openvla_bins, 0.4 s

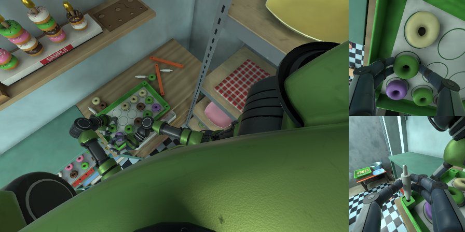R -337 163 747, -97 24 11, -19 -92 33, 11, tips 0 -15 144, 12 13 146, -12 14 146. L -381 73 850, 0 33 94, 55 -79 28, 46, tips 0 31 145, 12 -31 146, -12 -32 146. Base. Camera 848, 0 -33 -94

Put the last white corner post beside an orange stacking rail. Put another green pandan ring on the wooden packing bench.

165 85 136 107 180 140 0 128 128 128 128 128 128 128 128 128 128 126 122 128 128 128 61 128 127 127 128 129 128 128 129 128 128 128 128
